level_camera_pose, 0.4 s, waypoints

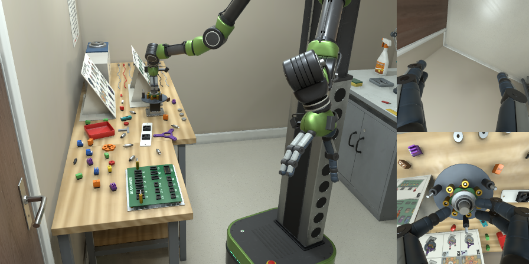R -238 717 2019, 0 100 0, 16 0 -99, 39, tips 0 -28 129, 12 28 131, -12 27 130. L 264 470 764, -15 88 -46, 87 33 35, 126, tips 0 75 145, 12 -74 147, -12 -74 147. Base. Camera 1654, 0 43 90, 100 -1 0
R441679755500600500516500401039t500500500i500500500m500500500 L566617441485588454587533535126t500500500i500500500m500500500 B500500500

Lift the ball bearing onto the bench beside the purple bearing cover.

R441683754500600500515500401038m500499500 L566617441485588455587533535126
